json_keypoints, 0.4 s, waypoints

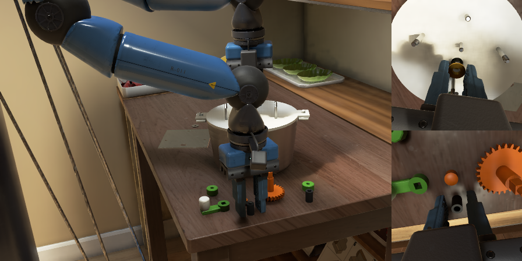R 375 -288 17, 0 0 -100, 100 1 0, 28. L 459 -89 153, 0 0 -100, -92 39 0, 23. Base. Camera 129 -961 447, 21 91 -36, 96 -25 -8
{"right": {"points": [375.3, -286.9, 137.0, 351.3, -287.8, 17.0, 399.1, -287.2, 17.0]}, "left": {"points": [458.4, -88.4, 272.6, 439.0, -80.3, 152.6, 478.5, -97.0, 152.7]}, "base": [0.0, 0.0, 0.000]}

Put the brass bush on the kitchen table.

{"right": {"points": [375.3, -287.1, 137.3, 351.1, -287.9, 17.3, 399.0, -287.3, 17.3]}, "left": {"points": [455.2, -37.0, 333.4, 446.5, -33.5, 213.4, 464.9, -41.3, 213.5]}, "base": [-0.1, 0.1, 0.000]}
